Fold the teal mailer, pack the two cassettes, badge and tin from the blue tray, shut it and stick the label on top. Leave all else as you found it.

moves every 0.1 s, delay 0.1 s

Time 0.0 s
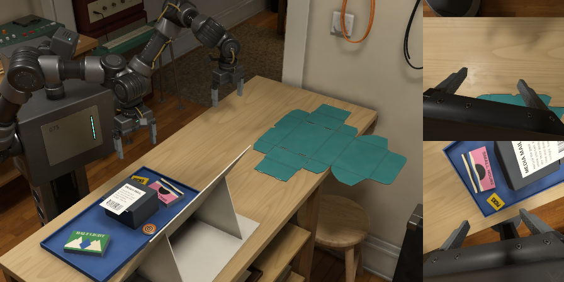C534 R444723571500600500425500434110e372655575 L516728656500600500575500566110e472660702

hold
R498500496497500497500
R494499491492500493500
R491498487489500489500
R489498486488500488500
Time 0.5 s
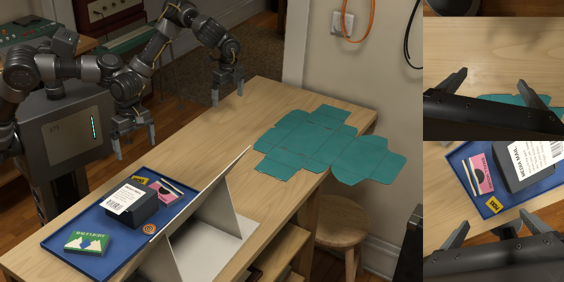C534 R442723568508599491425500434110e367652573 L516729656500600500575500566110e472660702

R490498486487500488500
R491499487487500488500
R491498487487500488500 L500500500
R490498486488500488500
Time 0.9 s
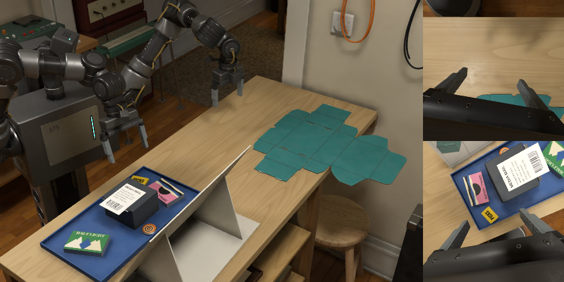C534 R438723563524593473425500434110e357647572 L516729656500600500575500566110e472660702

R489498486488500488500
R489498486488500488500e481493498
R489498487487500488500e486496494
R490498487487500488500e490499491
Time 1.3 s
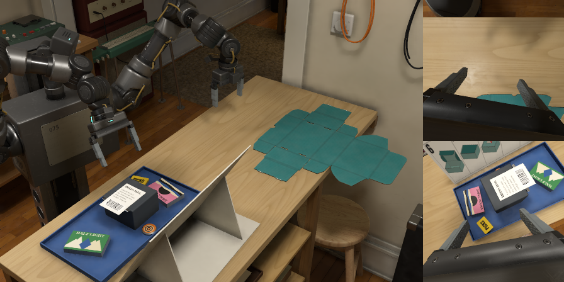C534 R433722558538582457425500434110e349645571 L515728656500600500575500566110e472660702

R493498490491500491500
hold
R499499499499500499500
R500500500499500500500
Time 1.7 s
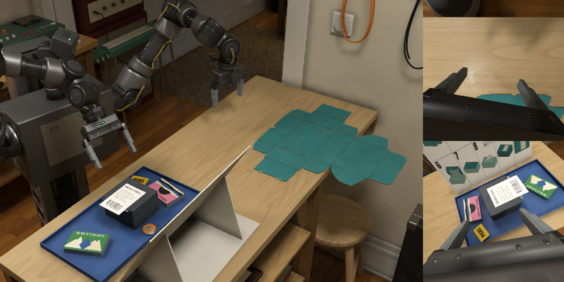C534 R431721555544575450425501434110e347645570 L515728656500600500575500566110e472660702

hold
R502498498e503501496
R510487493499500499500e507504489
R518477487
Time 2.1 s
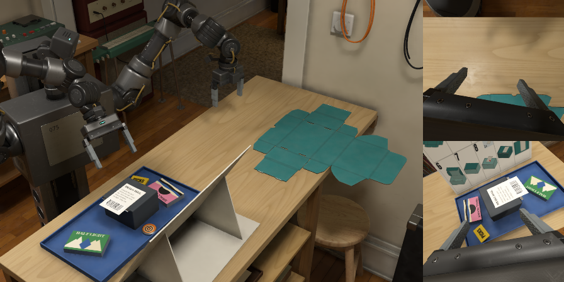C534 R433719554545574449425500434110e348645568 L515728656500600500575500566110e472659702

R523471483498500498500
R523469483497500498500
R522469483497500498500
R522470483498500497500
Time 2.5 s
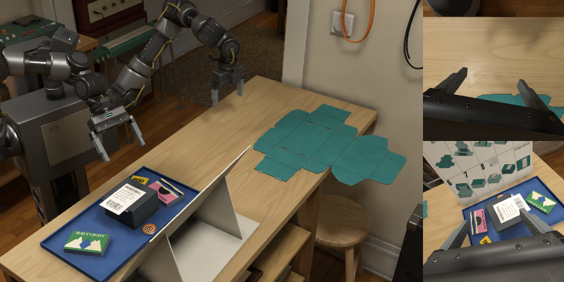C534 R442707547546571447425499434110e351646568 L516728656500600500575500566110e472660702

R523470482498500497500e505498519
R523470482498500498500e503495535
R522468483497500498500e505496541
R520470485497500497500e508499533
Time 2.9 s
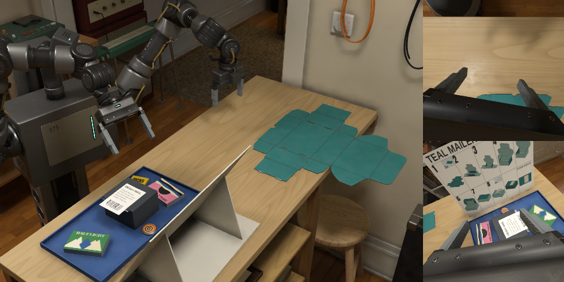C534 R451695539548569445425500434110e353645579 L516728656500600500575500566110e472660702

R512482490
hold
hold
hold
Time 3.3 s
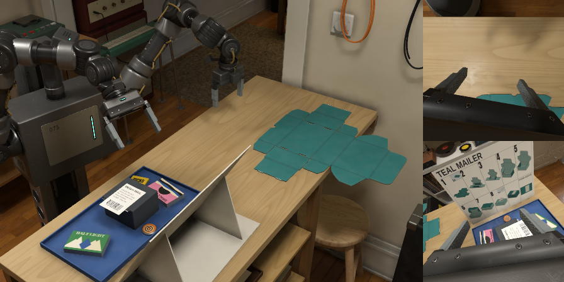C534 R454691536549567444425500434110e355645583 L516728656500600500575500566110e472660702

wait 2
R500500500
hold
L500499502499499500500
L500499505498499500500
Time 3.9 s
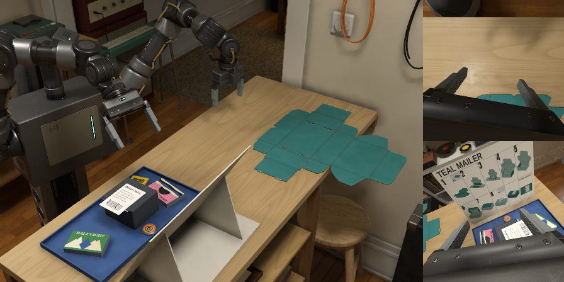C534 R454691537549567444425500434110e355645583 L516728656500600500575500566110e472660702

L500499507496498500500
L500500508495498500500
L500500510494497501500
L500501511493496501500e495509523
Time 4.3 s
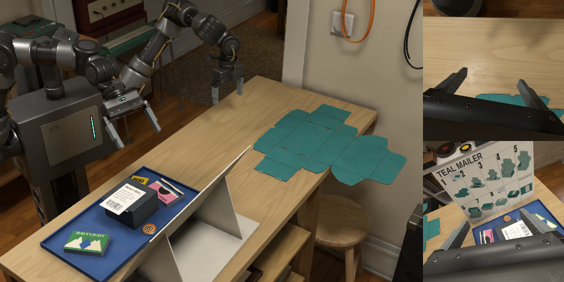C534 R454691537549567444425500434110e355645583 L516728659500600494573504568110e472662709

L500502512492496501500
L499502512491496501500
L499503512489496501500e497518532
L499505511488496502500
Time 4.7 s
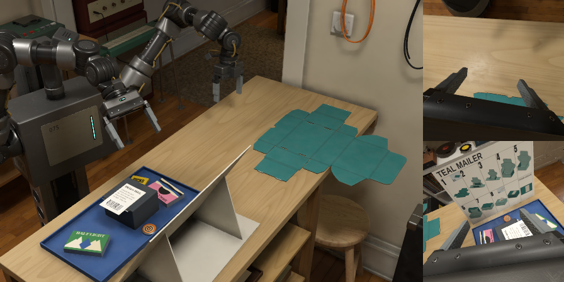C534 R454691537549567444425500434110e355645583 L516729663498598482569514571110e471668721

L498507509487497502500
L497509507487497503500e499530533
L497509503486498503500
L497509499485499504500e502536529
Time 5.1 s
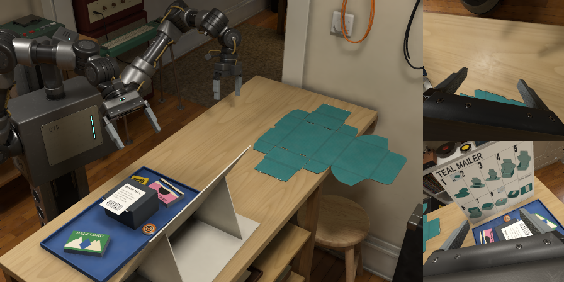C534 R454691537549567444425500434110e355645583 L515732667495593465565530570110e471680735

L496510494484500504500
L495511489484501504500e507544523
L495509483484502504500
L493507478483504504500
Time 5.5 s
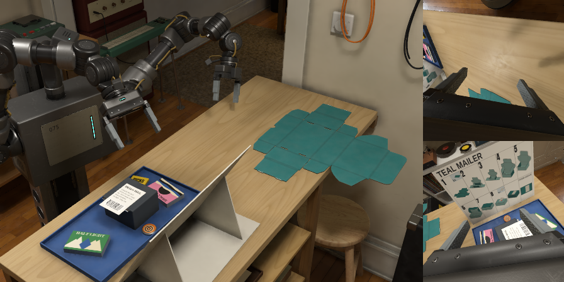C534 R454691537549567444425500434110e355645583 L514736664490583445562549561110e474698744

L492504472483506504500
L491501467484507504500
L491498464485508503500e522541493
L491494461485507503500e524540488
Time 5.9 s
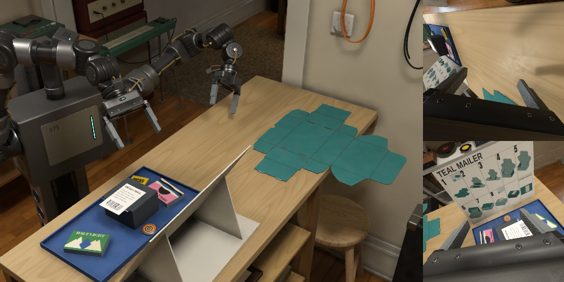C534 R454691537549567444425500434110e355645583 L510738653480567429563565543110e482716744

L494490459486506503500e526535483
L497486458488504502500
L501486458491501502500
L503486458493499503500e525517472
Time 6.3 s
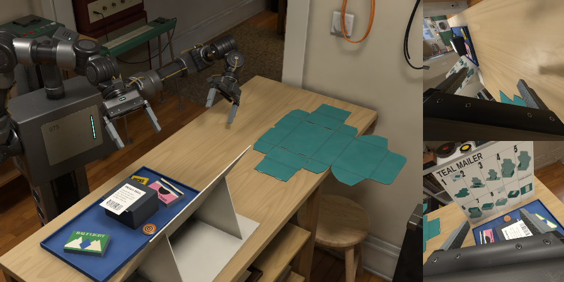C534 R454691537549567444425500434110e355645583 L507733636471553420563573526110e492728735

Re500499500 L504488458495499503500e524510469
Re500501500 L502492457498499503500e523501468
L497496456502501501500e522494465
L492501456505502500500e521489463
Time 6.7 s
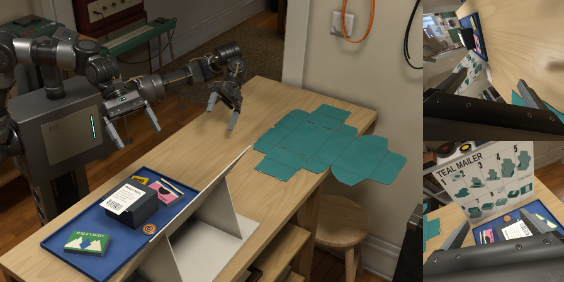C534 R454691537549567444425500434110e355645583 L507730619470548417559577523110e502730721

L488504456507503498500e519483461
L485506459509503496500e516478461
L485507464511503494500e512472462
L486506470512502492500e508468464
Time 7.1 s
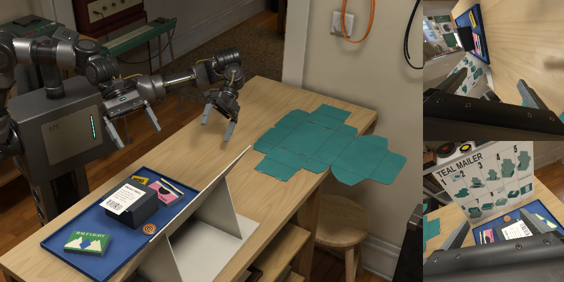C534 R454691537549567444425500434110e355645583 L502732602468558425563572528110e508721705

L489504474512501490500e503464467
L492503479512500489500e499462470
L495501484512499488500e496460473
L499499488511497487500e492459477
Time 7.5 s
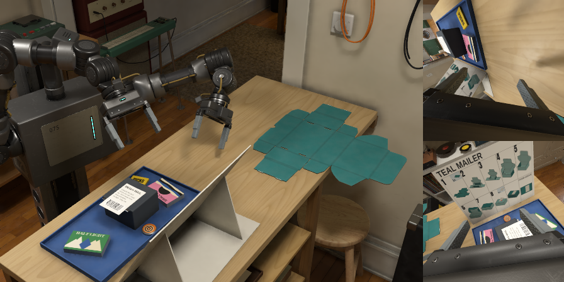C534 R454691537549567444425500434110e355645583 L497733592477573436573557538110e507706692

L503498492511496486500e489460480
L506496497510496486500e486462483
L508493500509495486500e485462486
L510491503508494487500e483465489
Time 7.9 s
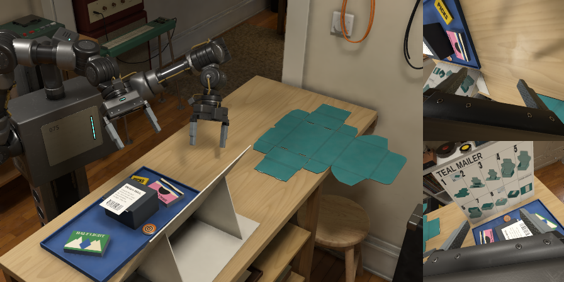C534 R454691537549567444425500434110e355645583 L499732589496584446580535549110e502690685

L511490504507494487500e482467491
L512489506507494488500e482470493
L512488507506494489500e483473494
L512488508505494490500e484477496
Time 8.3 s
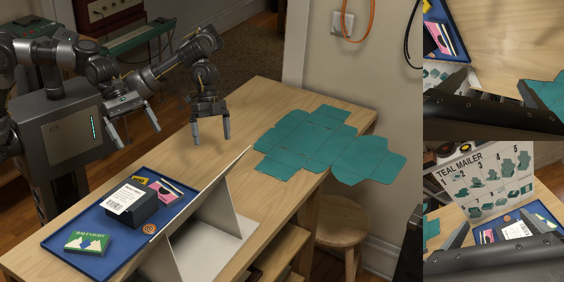C534 R454691537549567444425500434110e355645583 L503728591515588455580516558110e495678682

L511489508504494491500
L509490508503495493500e486484498
L507491507503496494500
L506493505502497495500
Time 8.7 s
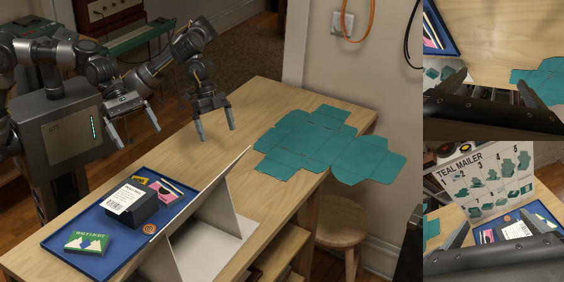C534 R454691537549567444425500434110e355645583 L508724594528587461577504564110e489671682

L504495503501498497500e494492500
L502498502500499498500
L500499501
hold
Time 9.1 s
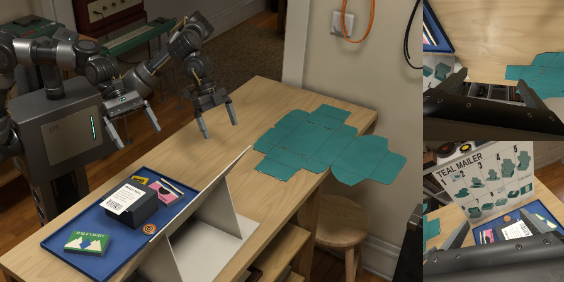C534 R454691537549567444425500434110e355645583 L509722595533586462575500566110e488669682

hold
B500500501
L500500500 B500500504
B499500510
B499500517
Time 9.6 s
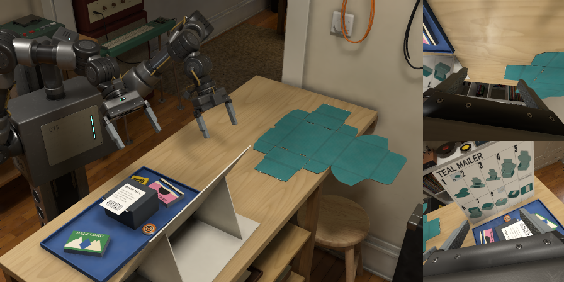C534 R455691537550567445426500433110e356645583 L510722596533586462575500567110e487669684

B498500524
R501500501 L500500501 B498500530
B498500535
L500499501 B497500540
